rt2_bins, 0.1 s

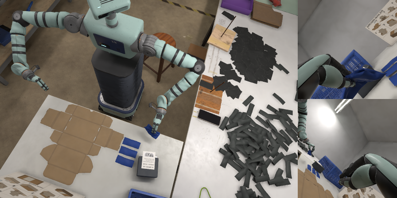R 465 -275 931, 28 73 -62, 22 58 78, 0, tips 13 34 105, 18 43 106, 3 42 105. L 479 420 860, 71 3 -70, -70 -5 -71, 0, tips 11 -33 106, 18 -42 106, 4 -43 106. Base. Camera 806 380 1992, -42 -4 -91, -31 95 10

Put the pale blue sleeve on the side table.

0 128 128 128 128 128 128 255 129 129 127 128 127 127 128 127 127 130 133 117 128 128 128 255 128 128 128 128 128 128 128 128 128 128 128 128
